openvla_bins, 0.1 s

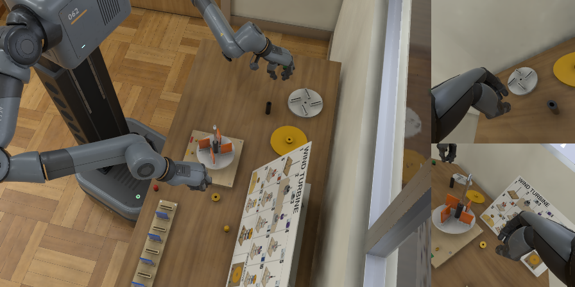R -57 110 1289, 12 45 88, 99 -8 -9, 11, tips 17 33 124, 25 61 124, 6 61 125, -13 40 66. L 220 -233 1547, 5 49 87, -99 11 0, 14, tips 17 -32 123, 25 -62 124, 6 -63 124, -13 -40 67. Base. Camera 1337, -2 -49 -87

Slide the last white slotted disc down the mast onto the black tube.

117 142 121 127 134 144 31 128 128 128 128 128 128 128 128 128 128 128 128 145 128 135 127 125 123 39 128 128 128 128 128 128 128 128 128 128 128 128 128 128 128
